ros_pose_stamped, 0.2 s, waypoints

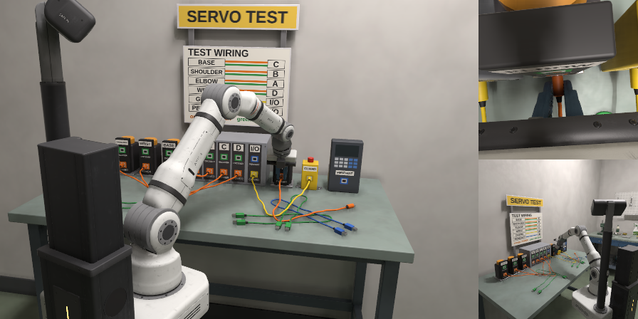R 761 -58 59, 39 13 -91, 32 -95 0, 14. Base. Camera -670 -654 557, 84 47 -27, 49 -87 2
pose: {position: {x: 0.7613, y: -0.0578, z: 0.0590}, orientation: {x: -0.964, y: -0.159, z: -0.209, w: 0.035}}
gripper: {position: 0.0145}
base: {forward: 0.0000, left: 0.0000, turn_left: 0.000}

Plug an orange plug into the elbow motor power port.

pose: {position: {x: 0.7589, y: -0.0582, z: 0.0609}, orientation: {x: -0.964, y: -0.160, z: -0.208, w: 0.035}}
gripper: {position: 0.0001}
base: {forward: -0.0001, left: 0.0000, turn_left: 0.000}
